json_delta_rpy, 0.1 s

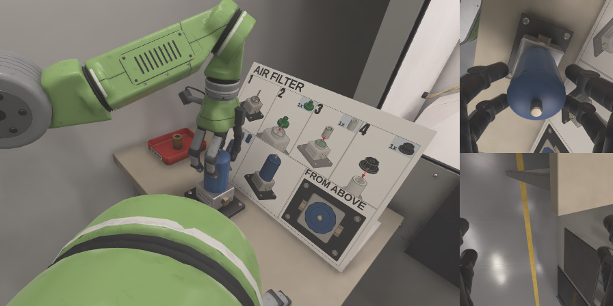R 442 -117 997, 34 8 -94, 92 21 34, 126, tips 18 -74 147, 18 74 147, -18 74 147, -18 -74 147. L 551 216 1004, 0 0 -100, 83 56 0, 54, tips 18 35 146, 18 -35 147, -18 -35 147, -18 35 147. Base. Camera 360 -178 1338, 40 71 -58, 90 -43 8

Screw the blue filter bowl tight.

{"left": {"position": {"x": 0.2, "y": 0.6, "z": 0.2}, "rotation": {"roll": 0.0, "pitch": 0.0, "yaw": -0.8}, "grip": 0.34, "thumb": {"thumb_x": 0.0, "thumb_y": -5.0, "thumb_z": 0.0}, "index": {"index_x": 0.0, "index_y": 5.0, "index_z": 0.0}, "middle": {"middle_x": 0.0, "middle_y": 5.0, "middle_z": 0.0}, "ring": {"ring_x": 0.0, "ring_y": -5.0, "ring_z": 0.0}}}
